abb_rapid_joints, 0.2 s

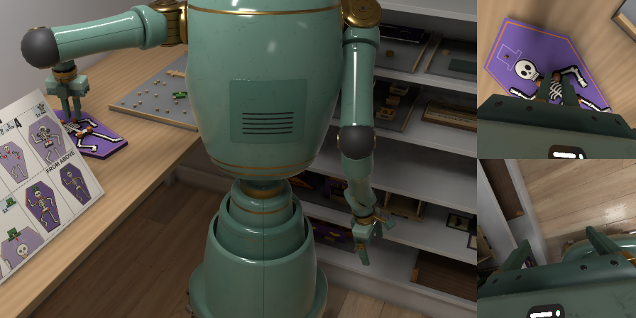R joints -41 -6 14 83 152 33 118, -29 -339 468, 0 -29 -96, -84 52 -16, 110. L joints 95 127 -110 122 102 -80 11, 189 551 826, 1 0 -100, -15 -99 0, 21. Torso joints 262. Base. Camera -1276 98 1648, 83 -2 -56, -3 -100 0
T_ROB_R: MoveAbsJ [-41.2,-6.0,14.3,82.8,152.3,32.9,118.1], vmax, fine, tool0;
T_ROB_R: g_MoveTo 110.0;
T_ROB_L: MoveAbsJ [95.2,126.5,-109.5,122.3,102.2,-79.7,11.3], vmax, fine, tool0;
T_ROB_L: g_MoveTo 20.7;
Set_torso [262.2];
Set_base [0.0,0.0,0.0];

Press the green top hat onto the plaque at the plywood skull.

T_ROB_R: MoveAbsJ [-41.4,-6.0,14.2,83.3,152.3,33.1,118.0], vmax, fine, tool0;
T_ROB_L: MoveAbsJ [94.8,125.8,-105.7,123.8,105.1,-83.3,12.0], vmax, fine, tool0;
Set_torso [260.7];
Set_base [0.1,0.1,0.0];
